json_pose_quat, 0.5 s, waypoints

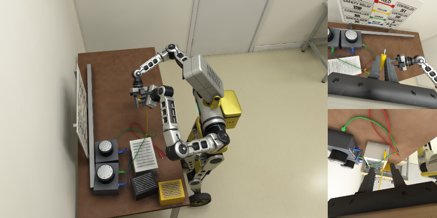R 421 -210 205, -1 76 -65, -90 -30 -33, 38. L 429 -36 489, 54 -39 -74, -31 -91 26, 12. Base. Camera 508 894 1704, -13 -57 -81, -99 16 5
{"right": {"position": [0.421, -0.210, 0.205], "rotation": [0.352, -0.773, 0.477, 0.225], "gripper": 0.038}, "left": {"position": [0.429, -0.036, 0.489], "rotation": [0.177, 0.927, -0.107, 0.314], "gripper": 0.012}, "base": [0.000, 0.000, 0.000]}

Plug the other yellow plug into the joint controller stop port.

{"right": {"position": [0.398, -0.186, 0.189], "rotation": [0.422, -0.695, 0.506, 0.287], "gripper": 0.045}, "left": {"position": [0.429, -0.036, 0.505], "gripper": 0.000}, "base": [0.000, 0.000, -0.001]}
